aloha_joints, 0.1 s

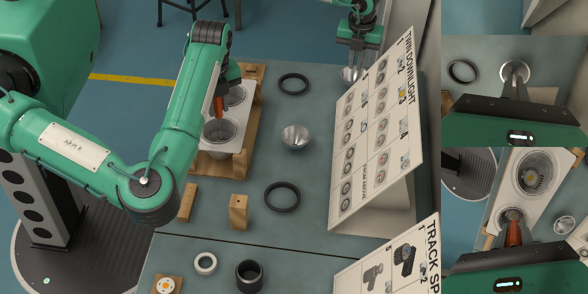R joints 83 24 -76 111 -93 101 142, 489 -29 946, 0 2 -100, 82 57 1, 25. L joints 84 20 -80 43 -100 92 -78, 806 251 881, 0 0 -100, 98 -17 0, 9. Torso joints 560. Base. Camera 738 -957 1868, -18 65 -74, 98 19 -6
[1.474, 0.353, -1.394, 0.742, -1.737, 1.599, -1.366, 0.09, 1.443, 0.413, -1.327, 1.942, -1.616, 1.771, 2.478, 0.22, 0.560, 0.000, 0.000, 0.000]

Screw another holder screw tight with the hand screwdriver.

[1.473, 0.353, -1.394, 0.742, -1.737, 1.598, -1.366, 0.09, 1.447, 0.414, -1.324, 1.943, -1.610, 1.775, 2.473, 0.00, 0.560, 0.000, 0.000, 0.000]
